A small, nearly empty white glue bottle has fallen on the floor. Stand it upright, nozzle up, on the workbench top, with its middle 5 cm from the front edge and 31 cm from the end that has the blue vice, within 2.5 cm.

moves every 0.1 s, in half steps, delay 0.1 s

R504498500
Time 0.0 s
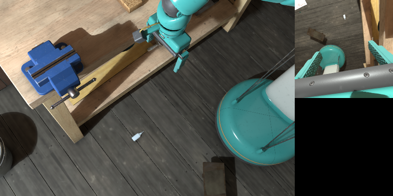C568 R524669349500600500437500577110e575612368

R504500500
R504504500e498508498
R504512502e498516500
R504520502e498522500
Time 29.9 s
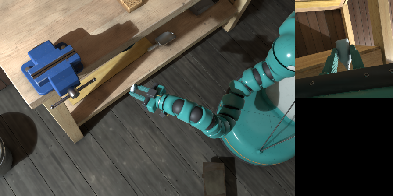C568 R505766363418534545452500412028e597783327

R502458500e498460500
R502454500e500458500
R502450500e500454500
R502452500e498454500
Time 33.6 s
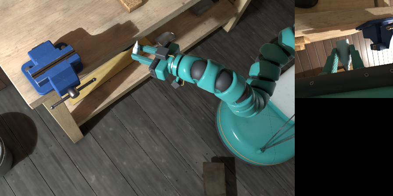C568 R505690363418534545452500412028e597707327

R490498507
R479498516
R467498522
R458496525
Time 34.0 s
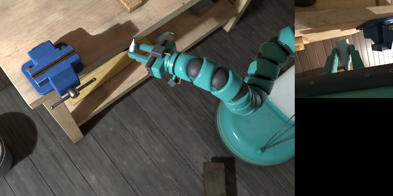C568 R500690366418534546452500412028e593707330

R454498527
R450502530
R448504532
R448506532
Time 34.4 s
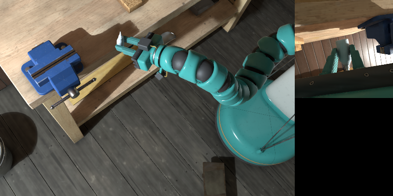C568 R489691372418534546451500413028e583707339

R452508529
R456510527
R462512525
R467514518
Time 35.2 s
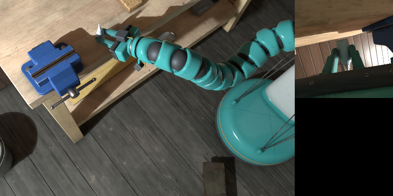C568 R475698381418534545452500412028e572709352

R496512502
R500508500
hold
R504500498
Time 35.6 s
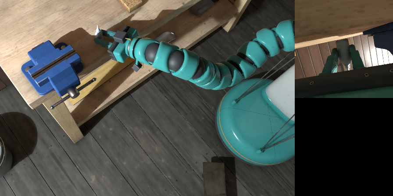C568 R474700381418534545452500412028e572710353

hold
R502498500
hold
hold
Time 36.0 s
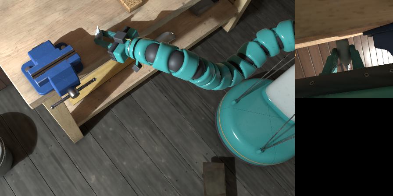C568 R474700381418534545452500412028e572711353

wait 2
R502500500
R502504500
R504506500
R504506500
R502508500
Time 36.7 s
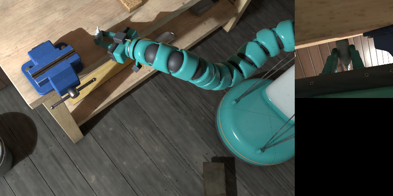C568 R474701381418534545452500412028e572712353

R502506500
R504504498
hold
R502498500
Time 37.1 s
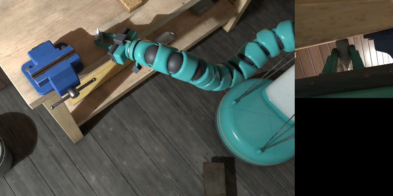C568 R474703381418534545452500412028e573713352

hold
hold
hold
R504498500500500500505
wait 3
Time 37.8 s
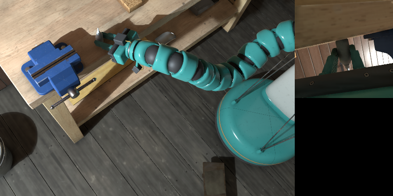C568 R474703381418534545452500412028e573713352

hold
hold
R502496500500500500522
hold
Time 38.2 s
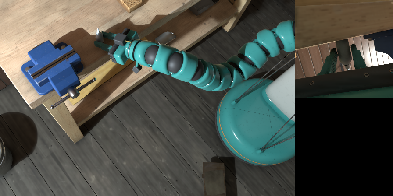C568 R474703381418534545452500412043e573713352

hold
hold
R506496498500500500509
R510494495
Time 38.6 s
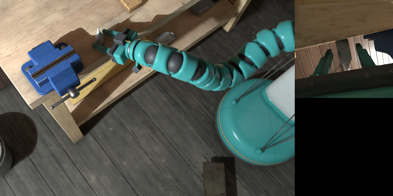C568 R474703381418534545452500412064e573713352

R517490491500500500509
R525488488
R535482484500500502509
R541476479
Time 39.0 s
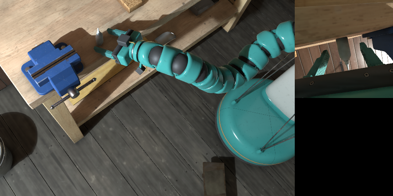C568 R479701379417534545452500412082e576712348

R544474475500502500509
R546470473e534480464
R548464475500500500509e536476463
R548462477
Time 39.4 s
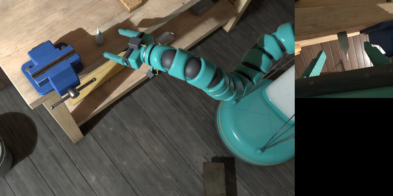C568 R488696374417535544453500412100e583709341

R546460477502502502509
R542462475
R539462479
R535466484
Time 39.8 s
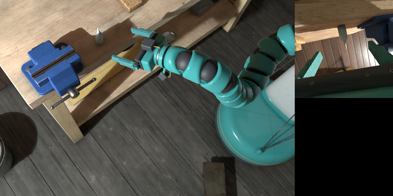C568 R496688369417534545452500412109e589705333

R527472486
R519482489
R512488493500500500500
hold
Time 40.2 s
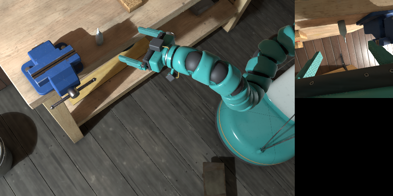C568 R500685367417534545452500412109e592703330

hold
hold
hold
hold
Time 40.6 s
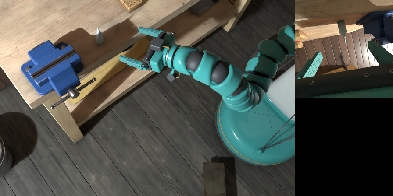C568 R500684367417534545452500412109e591702330

hold
hold
hold
hold
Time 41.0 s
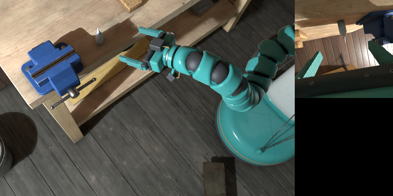C568 R500684367417534545452500412109e591702330

done
